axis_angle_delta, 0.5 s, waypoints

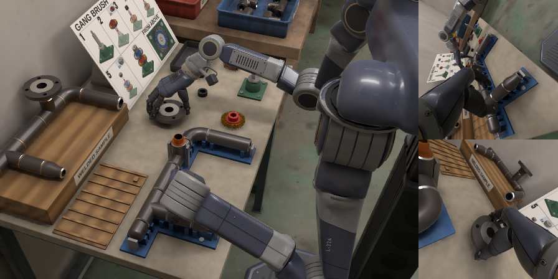R 558 -172 23, 7 5 -100, 81 58 9, 94, tips 16 -5 125, 21 106 124, 4 103 125, -13 99 122, -28 97 106. L 377 199 95, 34 0 -94, 0 100 0, 46, tips 15 -17 124, 23 -77 125, 6 -78 125, -10 -40 65, -21 -39 59. Base. Camera 146 749 880, 21 -69 -69, -95 -32 2

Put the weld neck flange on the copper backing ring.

right position: 0.0 0.0 1.2; gripper: 7.9; thumb: -0.1 3.1 0.2; index: -0.1 -2.2 0.5; middle: 0.0 -1.4 0.0; ring: 0.1 -0.6 0.1; little: 0.0 0.2 -0.1
left position: 0.0 -0.1 0.0; gripper: 4.5; thumb: 0.0 0.0 -0.1; index: 0.0 0.1 0.0; middle: 0.0 0.1 0.0; ring: 0.0 0.0 0.1; little: 0.1 0.1 0.0
base: 0.0 0.0 0.0
